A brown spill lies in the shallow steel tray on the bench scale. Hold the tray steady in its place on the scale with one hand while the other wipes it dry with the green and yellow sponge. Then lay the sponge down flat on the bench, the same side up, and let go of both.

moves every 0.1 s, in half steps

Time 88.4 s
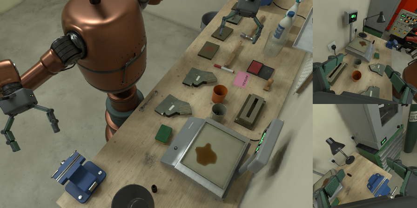C556 R391671329540552425409518463138e317706402 L585671452467555423408498538138e558666568

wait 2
R504504499
R512508498502498498500
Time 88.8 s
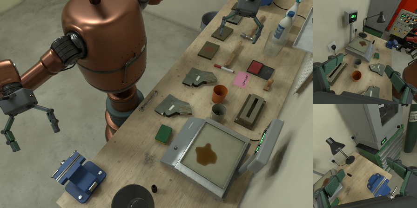C556 R392671329540552425409518463138e317706402 L585671452467555423408498538138e558666568

R523516495504496499500
R533522494504494499500e515510482
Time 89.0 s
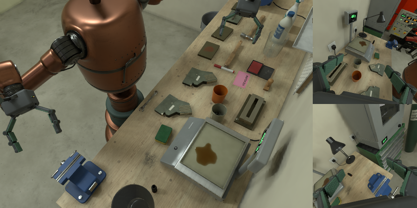C556 R393673329542553426409519462138e318706401 L585672452467555423408498538138e558666568

R541528491506494499500e520514474
R551534493506492497500e526518471
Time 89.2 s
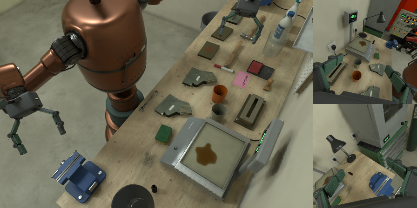C556 R397675328543554428410520461138e319708399 L585672452467555423408498538138e558666568

R564540492508490497500e526516467
R573546495510488497500e531518464
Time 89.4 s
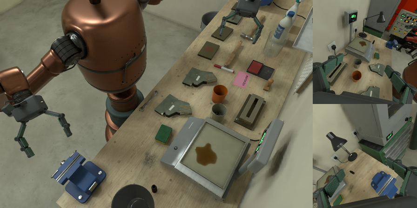C556 R402679327546555430411522459138e322709396 L585672452467555423408498538138e558666568

R583548497510488499500e536518456
R591552502510486499500e540518455
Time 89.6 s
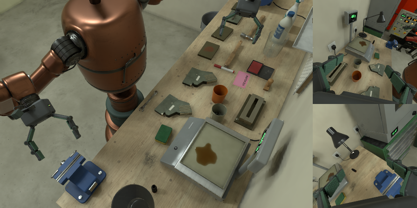C556 R410683327549557434413523457138e325711392 L585671452467555423408498538138e558666568

R600554507510484499500e544520453
R607556514512482500500e547518452
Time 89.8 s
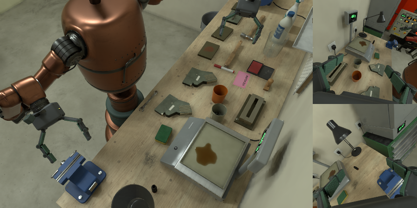C556 R419688327551559438415525453138e329712388 L585672452467555423408498538138e558666568

R612556521510482501500e551516448
R617558528510480501500e555516447
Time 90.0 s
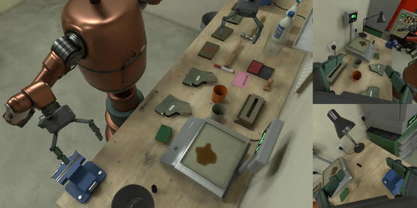C556 R429693329555562443418526450138e333714383 L585671452467555423408498538138e558665568

R620560536508480503500e559516447
R622558542508478503500e561512448
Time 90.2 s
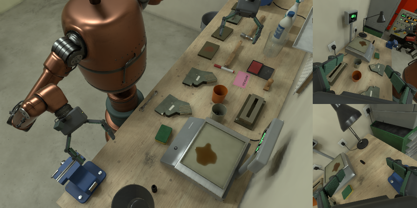C556 R440699332557564448421527445138e339715378 L585672452467555423408498538138e558666568

R618558552507478505500e563508448
R615556560507476507500e565506448
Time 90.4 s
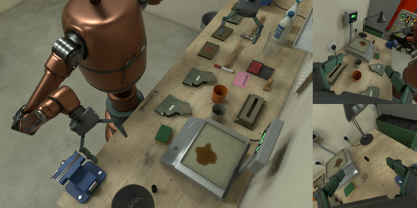C556 R451704336559565453424527441138e345716373 L585672452467555423408498538138e558666568

R610556565505476507500e567502452
R606556568503476508500e565498452
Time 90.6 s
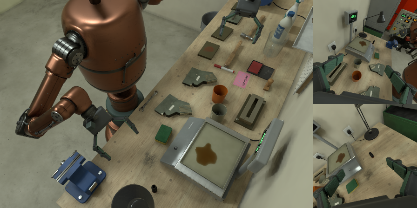C556 R462710342561568459428526436138e351716368 L585671452467555423408498538138e558666568

R597556573501476508500e564496456
R589554576499478508500e564492458
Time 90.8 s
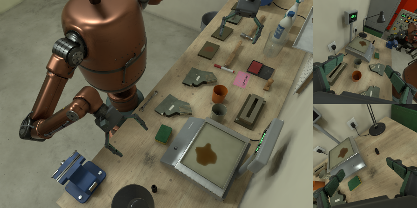C556 R471715348561570463432524431138e357715364 L585672452467555423408498538138e558666568

R579554577499478510500e562490460
R569554576497478510500e559486463
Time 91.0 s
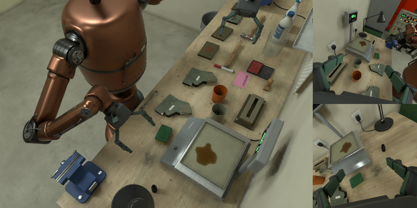C556 R478720355562571466435521427138e363715360 L585672452467555423408498538138e558666568

R559554572497478510500e555482465
R549552569497480510500e551480468
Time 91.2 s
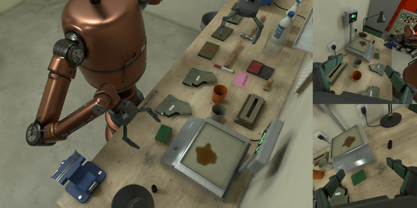C556 R484725362561573469440518422138e369713357 L585672452467555423408498538138e558666568

R540550566495482509500e548478470
R530548560495482509500e546476474
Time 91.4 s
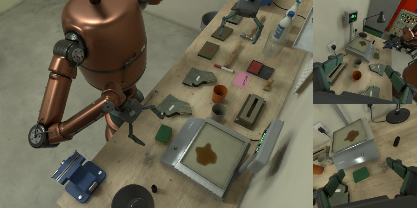C556 R488730368560574471443514419138e374711354 L585671452467555423408498538138e558665568

R523546555495482509500e542478475
R516542548495484509500e537476477
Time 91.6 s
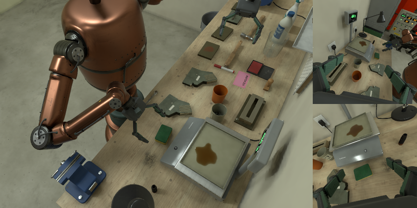C556 R491734373560576473448511416138e378709351 L585672452467555423408498538138e558666568

R511540542495486509500e535476480
R505536535495488507500e530474484
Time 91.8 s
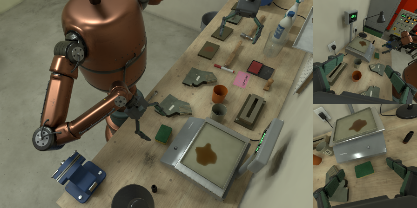C556 R492738377558577474451508413138e381707349 L585672452467555423408498538138e558666568

R504534531495490507500e526478483
R501530526495492505500e524482487
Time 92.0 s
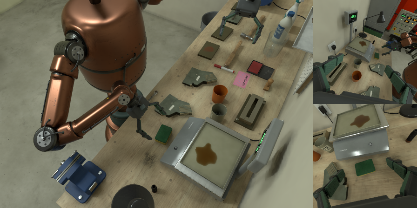C556 R492741380558578474454505412138e384705348 L585672452467555423408498538138e558666568

R499524520495492505500e520484488
R498520516495494505500e515488490
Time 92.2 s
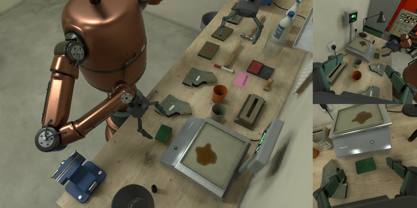C556 R492744382557578474456502410138e386704347 L585672452467555423408498538138e558666568

R499514510497494504500e511488493
R497510508e506490497
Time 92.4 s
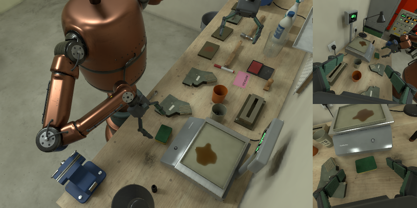C556 R492745383556578474457500410138e387703346 L585671452467555423408498538138e558666568

R497506504500498502500e503494496
hold
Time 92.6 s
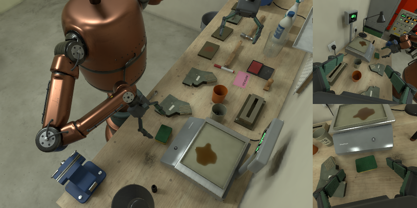C556 R492746383556579474458500409138e387702346 L585672452467555423408498538138e558666568

hold
hold
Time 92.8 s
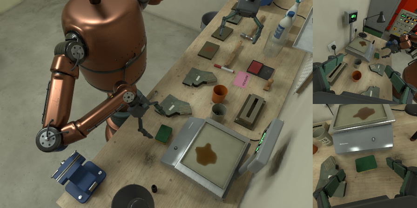C556 R492746383556579474458500409138e387702346 L585672452467555423408498538138e558666568

R508520497500500500491 L492512483502496500484
R519544492500500500482 L483526461504490499467
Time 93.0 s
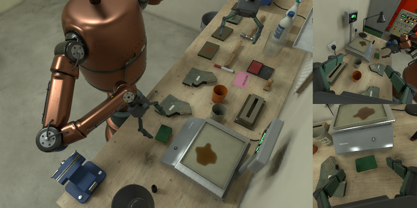C556 R493747383556579474458500409137e388703346 L585672451467555423407498538138e558666568

R524568489 L473544432506482499500
R526572487500500500479 L467554413508476499460
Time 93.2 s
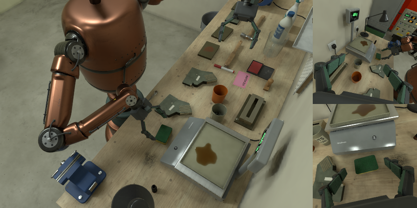C556 R495753382556579474458500409124e388706347 L583676446471557423406498533126e559666567

R517566490 L463564400508474499463
R511550493500500500490 L459566398508474497460
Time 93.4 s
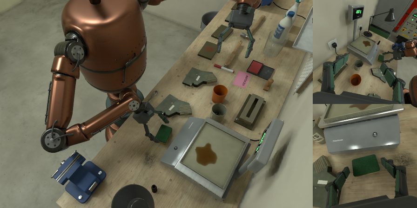C556 R497760381555579474458500409111e388709349 L580681437478559422403497525108e560667564

R504528497 L461568396508472497464
R500510500500500498470 L459566396508472497460
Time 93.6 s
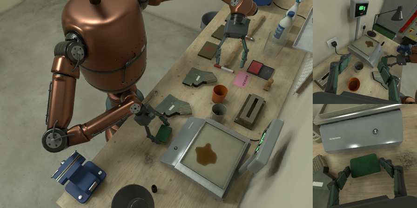C556 R498763381555579474458500409105e388711350 L576688427485561422401497517090e561667559

L459568396508472499466
L459568398510472497460
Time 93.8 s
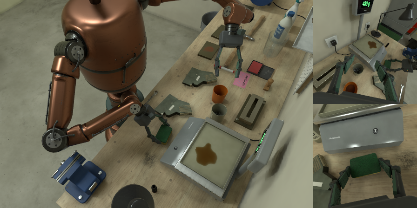C556 R498763381556579474458500409094e387711350 L573694418492563423400497508072e563667553

L461568398510472497500
L461566396510472497461
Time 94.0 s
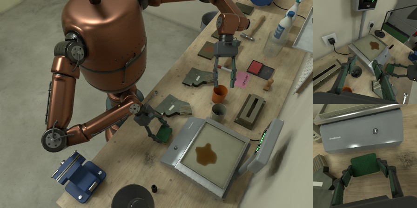C556 R498763381556579474458500409082e387711350 L569700408499566425400497499054e565665544

L461570396510472497500
L463572398510472497464
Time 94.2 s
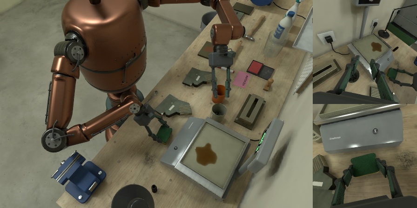C556 R497763381556579474458500409080e387711350 L565707399505568427400498491036e566664534

L466578403510472497500
R500502500500500500497 L472584410508472497473
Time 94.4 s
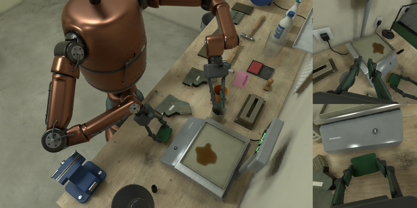C556 R497763381556579474458500409080e387711350 L562713390511570430402499483018e565664522

L480592419e480524390
L487594432502490498500
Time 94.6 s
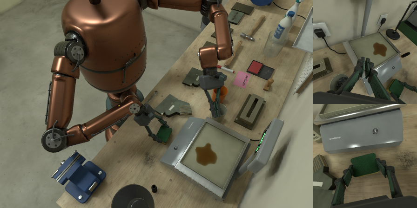C556 R497763381556579474458500409080e387711350 L560722382517572432403500476000e563666512

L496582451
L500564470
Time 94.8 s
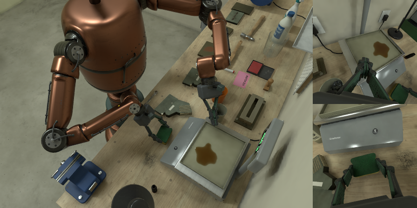C556 R497763381556578474458500409080e387711350 L559730376517572433403500475000e562670506

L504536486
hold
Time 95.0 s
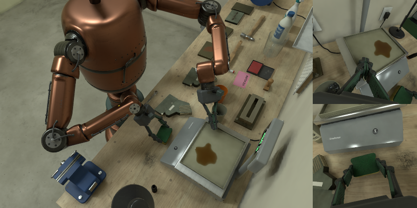C556 R497763381556579474458500409079e387711350 L559734374518572433403500475000e561673504

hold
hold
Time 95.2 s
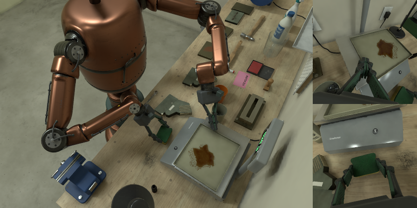C556 R497763381556578474458500409079e387711350 L559734374518572433403500474000e561673504

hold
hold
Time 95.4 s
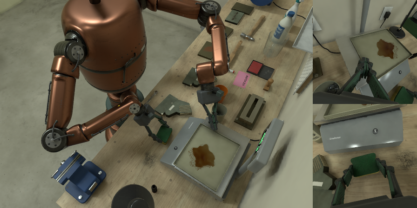C556 R497763381556578474458500409079e387711350 L559734374518572433403500474000e561673504

hold
L487500494500502500500
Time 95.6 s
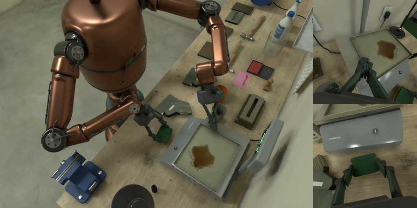C556 R497763381556578474458500409079e387711350 L559734374518572433403500474000e561673504

L473500490500504500500
L464506485500506500500
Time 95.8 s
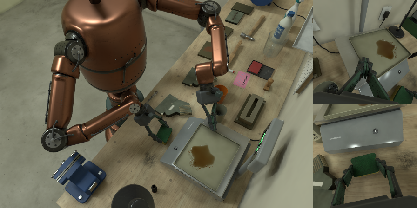C556 R497763381556578474458500409079e387711350 L557734374517572433403500475000e560673503

L465512487502506500500
L477518491502506500500
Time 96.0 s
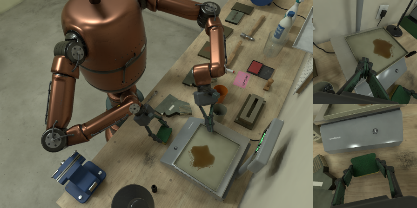C556 R497763381556578474458500409079e387711350 L554735372516572433403500477000e560674501

L488520496
L496514499500504502500
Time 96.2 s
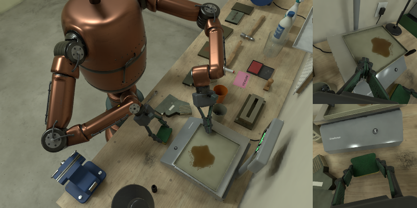C556 R497763381556578474458500409079e387711350 L552737372515573433402500479000e559675500

L498508500
L500500500
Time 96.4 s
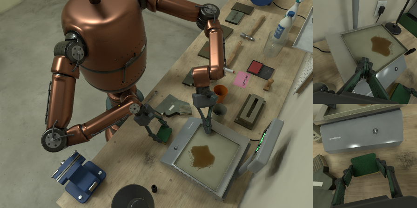C556 R497763381556578474458500409079e387711350 L552738372514573433402500480000e559675501

hold
hold
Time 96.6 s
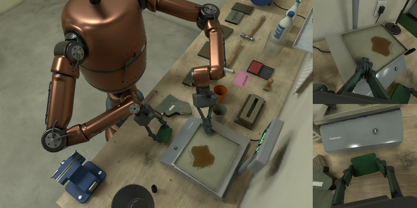C556 R497763381556578474458500409079e387711350 L552738372513573432402499480000e559675501

L500502500
L500506500
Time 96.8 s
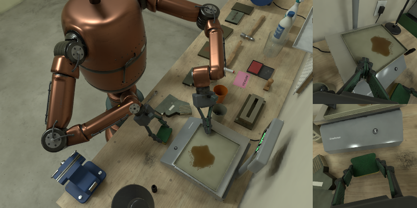C556 R497763381556578474458500409079e387711350 L552738372513573432402499480000e559675501

hold
hold
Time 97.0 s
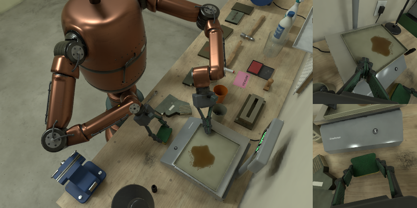C556 R497763381556578474458500409079e387711350 L552738372513572432402500480000e559676501

hold
L502506500
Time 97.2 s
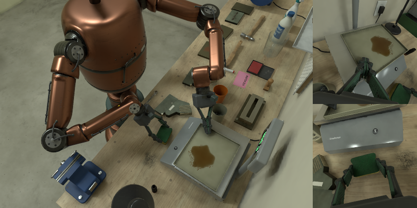C556 R497763381556578474458500409079e387711350 L552738372514572432402500480000e559676501

L502508502
L502510500
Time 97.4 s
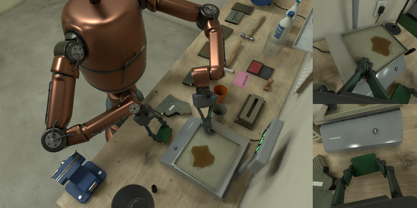C556 R497763381556578474458500409079e387711350 L552738372513572432402499480000e559676501

hold
L510510503
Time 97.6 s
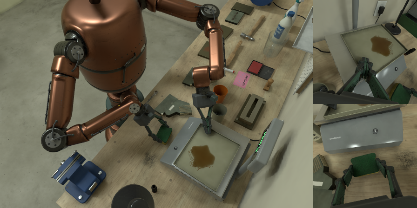C556 R497763381556578474458500409079e387711350 L552738372513572432402499480000e559676501

L518510504
L528510506
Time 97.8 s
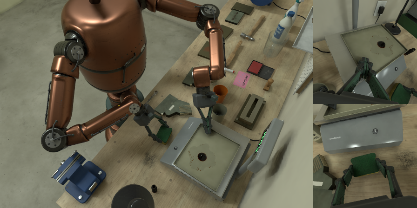C556 R497763381556578474458500409079e387711350 L553738372513572432402499480000e559676501

L531512506
L529512506
